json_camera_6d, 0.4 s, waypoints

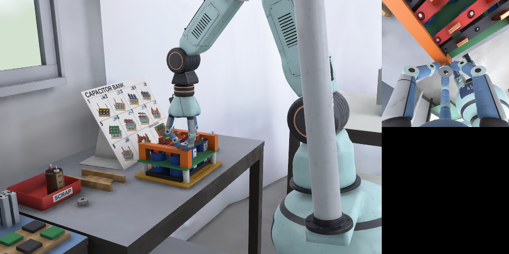R -17 51 1190, 2 97 26, 100 1 -8, 24, tips 0 -19 146, 17 10 146, -17 10 146. Base. Camera 493, -2 -96 -26
{"arm": {"position": [-0.017, 0.051, 1.190], "rotation": [0.083, -0.258, 0.963, 0.996, 0.007, -0.085], "gripper": 0.024, "thumb": [0.000, -0.019, 0.146], "index": [0.017, 0.010, 0.146], "middle": [-0.017, 0.010, 0.146]}, "base": [0.000, 0.000, 0.000]}

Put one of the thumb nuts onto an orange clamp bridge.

{"arm": {"position": [-0.017, 0.052, 1.191], "rotation": [0.379, -0.248, 0.891, 0.925, 0.082, -0.371], "gripper": 0.034, "thumb": [0.000, -0.025, 0.146], "index": [0.022, 0.012, 0.146], "middle": [-0.022, 0.012, 0.146]}, "base": [0.000, 0.000, 0.000]}
